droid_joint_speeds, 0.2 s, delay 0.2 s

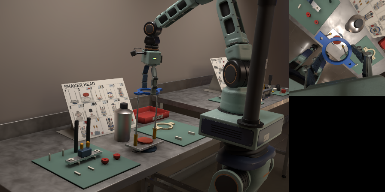R joints 27 22 31 109 -14 53 -49, 479 -13 286, 0 0 -100, 86 -51 0, 106. Torso joints 442. Base. Camera -506 1276 619, 60 -77 -22, -78 -63 7

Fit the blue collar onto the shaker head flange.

[-0.01, 0.03, -0.02, 0.03, -0.02, -0.06, 0.01, 0.29, 0.000, 0.000, 0.000, 0.00]
